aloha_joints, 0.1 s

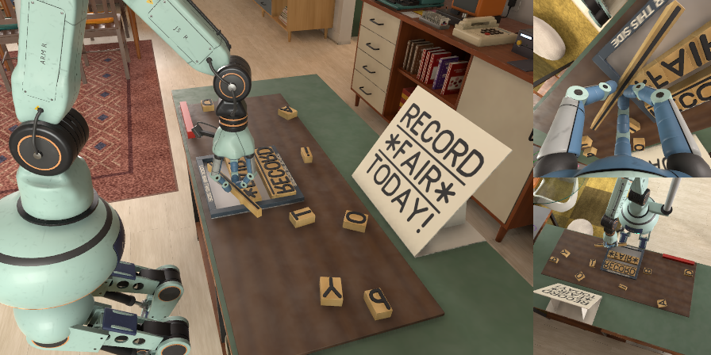R joints 14 2 125 1 43 -34, 323 -89 882, -4 -3 -100, 94 34 -5, 7, tips 0 -16 146, 6 6 143, -6 6 143. Torso joints 165. Base. Camera 192 -799 1435, 23 77 -60, 96 -28 0
[0.237, 0.042, 2.186, 0.012, 0.759, -0.593, 0.05, 0.000, -0.016, 0.146, 0.006, 0.006, 0.143, -0.006, 0.006, 0.143, 0.165, 0.000, 0.000, 0.000]

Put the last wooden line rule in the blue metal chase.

[0.083, 0.026, 2.228, 0.006, 0.745, -0.237, 0.00, 0.000, -0.003, 0.140, -0.001, -0.001, 0.138, 0.001, -0.001, 0.138, 0.165, 0.000, 0.000, 0.000]
